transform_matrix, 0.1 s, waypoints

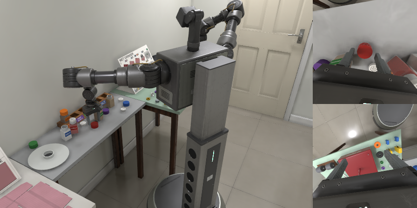R 371 -369 262, 0 0 -100, -31 95 0, 110. L 460 426 41, 0 0 -100, -7 100 0, 60. Base. Camera -905 927 996, 70 -51 -51, -59 -81 0
right matrix: -0.951 -0.310 0.001 0.371 -0.310 0.951 0.004 -0.369 -0.002 0.004 -1.000 0.262; gripper: 0.110
left matrix: -0.998 -0.067 -0.002 0.460 -0.067 0.998 0.001 0.426 0.002 0.001 -1.000 0.041; gripper: 0.060
base: 0.000 0.000 0.000

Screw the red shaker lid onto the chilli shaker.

right matrix: -0.951 -0.309 -0.006 0.371 -0.309 0.951 0.001 -0.370 0.005 0.003 -1.000 0.262
left matrix: -0.998 -0.067 -0.003 0.461 -0.067 0.998 0.002 0.426 0.003 0.002 -1.000 0.023
